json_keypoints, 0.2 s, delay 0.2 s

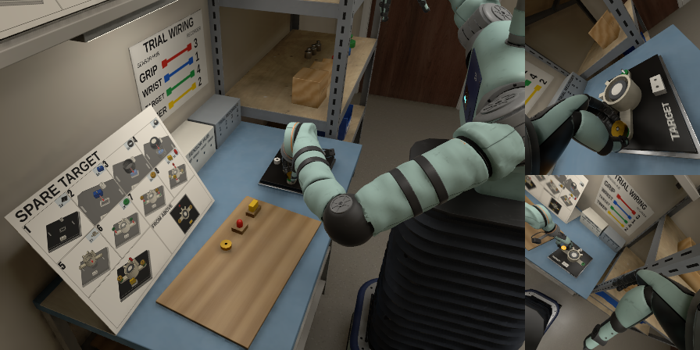R 266 -183 434, -34 7 -94, 92 -19 -34, 81, tips 13 -10 103, 18 89 104, 3 90 105. L 480 45 47, 0 0 -100, -54 84 0, 22, tips 14 -21 104, 20 -56 105, 5 -54 105. Base. Camera 274 894 712, 26 -75 -61, -95 -32 0
{"right": {"points": [306.9, -191.5, 546.4, 220.2, -173.2, 451.0, 312.7, -192.5, 416.4], "thumb": [12.6, -10.4, 103.3], "index": [17.8, 89.1, 104.2], "middle": [3.4, 89.6, 105.2]}, "left": {"points": [479.7, 45.5, 167.1, 468.6, 62.7, 47.0, 491.1, 27.6, 47.2], "thumb": [13.7, -20.7, 104.4], "index": [20.1, -56.2, 105.0], "middle": [5.5, -53.9, 104.5]}, "base": [0.0, 0.0, 0.000]}

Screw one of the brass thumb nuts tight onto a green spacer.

{"right": {"points": [307.1, -191.2, 546.3, 220.5, -173.0, 450.9, 313.0, -192.4, 416.3], "thumb": [12.6, -10.2, 103.3], "index": [17.8, 89.0, 104.3], "middle": [3.4, 89.4, 105.3]}, "left": {"points": [480.0, 45.6, 165.8, 453.2, 60.5, 45.8, 506.5, 30.2, 45.8], "thumb": [12.6, -11.7, 104.3], "index": [19.9, -66.0, 105.0], "middle": [5.5, -64.9, 104.6]}}
